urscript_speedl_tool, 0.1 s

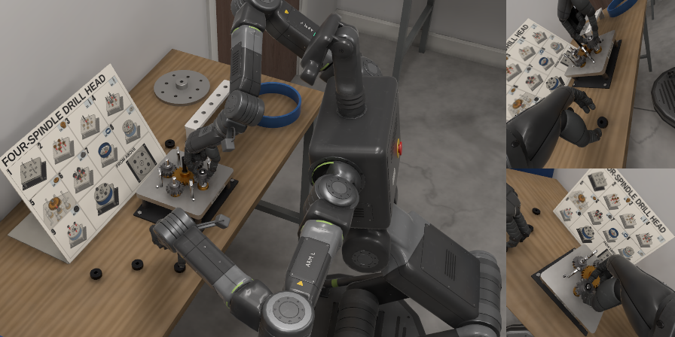R -126 1271 1345, 1 100 0, -98 1 17, 10, tips 15 30 124, 15 66 125, 7 45 63, -10 43 56, -22 41 51. L -173 1329 1132, 0 100 0, 29 0 -96, 39, tips 15 -20 125, 24 -74 126, 6 -74 126, -10 -40 66, -21 -39 59. Camera 1391, 0 68 73, 100 0 0

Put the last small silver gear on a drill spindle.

speedl(in_tool([0.000, 0.007, 0.018, 0.01, -0.01, -0.24]), a=5) # right
rq_move(255) # right
set_thumb([0.000, 0.000, 0.000]) # right
set_index([0.000, 0.000, 0.000]) # right
set_middle([0.000, 0.000, 0.000]) # right
set_ring([0.000, 0.000, 0.000]) # right
set_little([0.000, 0.000, 0.000]) # right
speedl(in_tool([0.000, 0.000, 0.000, 0.00, 0.00, 0.00]), a=5) # left
rq_move(151) # left
set_thumb([0.000, 0.000, 0.000]) # left
set_index([0.000, 0.000, 0.000]) # left
set_middle([0.000, 0.000, 0.000]) # left
set_ring([0.000, 0.000, 0.000]) # left
set_little([0.000, 0.000, 0.000]) # left
